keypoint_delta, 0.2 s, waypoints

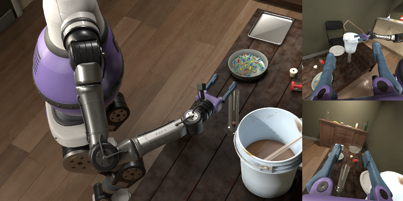R 114 1350 1228, 59 -2 81, 81 0 -59, 60. L 1 1199 1611, 41 18 -89, -82 -35 -45, 100. Camera 1710, -8 75 65, 99 11 0

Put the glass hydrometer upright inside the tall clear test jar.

done
